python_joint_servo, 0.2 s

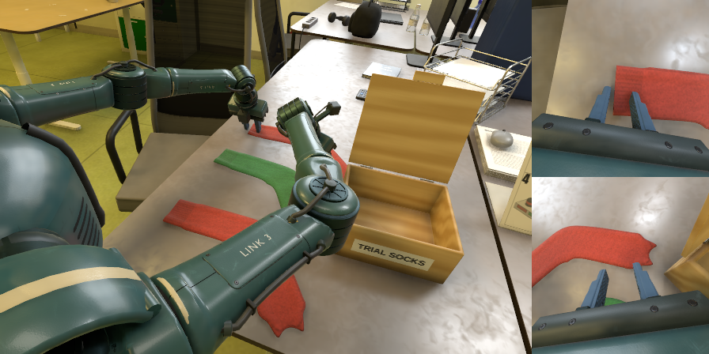R joints 84 4 -88 54 -130 64 -120, 700 -16 70, 65 -2 -76, -2 -100 0, 41. L joints 84 15 -92 28 -106 62 -138, 730 275 17, 40 16 -90, 40 -92 1, 31. Torso joints 228. Base. Camera 84 -372 532, 59 52 -62, 70 -71 7
right.servo_j([1.470, 0.066, -1.543, 0.941, -2.262, 1.124, -2.090])
right.gripper.move(0.041)
left.servo_j([1.463, 0.264, -1.609, 0.494, -1.846, 1.091, -2.414])
left.gripper.move(0.031)
torso.move(0.228)
base.move(0.000, 0.000, 0.000)

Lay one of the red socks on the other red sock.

right.servo_j([1.470, 0.064, -1.543, 0.938, -2.261, 1.124, -2.092])
left.servo_j([1.460, 0.240, -1.614, 0.465, -1.850, 1.094, -2.409])
left.gripper.move(0.016)
